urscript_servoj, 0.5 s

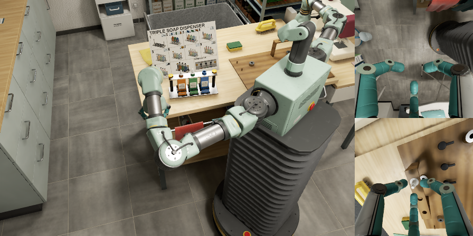R joints 88 82 -88 56 -125 99 19, 373 -755 156, 7 -12 -99, -23 96 -13, 32, tips 0 -24 146, 21 12 147, -21 12 147. L joints 100 84 -69 116 -144 159 -125, 321 458 315, 0 0 -100, 0 -100 0, 44, tips 0 30 132, 26 -15 133, -26 -15 133. Torso joints 432. Base. Camera -355 928 1231, 51 -44 -74, -69 -73 -4
servoj([1.5323, 1.4369, -1.5435, 0.9700, -2.1762, 1.7315, 0.3364]) # right
rq_move(197) # right
set_thumb([0.000, -0.024, 0.146]) # right
set_index([0.021, 0.012, 0.147]) # right
set_middle([-0.021, 0.012, 0.147]) # right
servoj([1.7463, 1.4701, -1.2057, 2.0202, -2.5211, 2.7814, -2.1771]) # left
rq_move(176) # left
set_thumb([0.000, 0.030, 0.132]) # left
set_index([0.026, -0.015, 0.133]) # left
set_middle([-0.026, -0.015, 0.133]) # left
set_torso([0.432])
set_base([0.000, 0.000, 0.0000])

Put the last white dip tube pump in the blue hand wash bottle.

servoj([1.4779, 1.4327, -1.5456, 0.9569, -2.1195, 1.6625, 0.3604]) # right
set_thumb([0.000, -0.025, 0.146]) # right
set_middle([-0.021, 0.013, 0.147]) # right
rq_move(177) # left
set_base([0.000, 0.000, -0.0001])
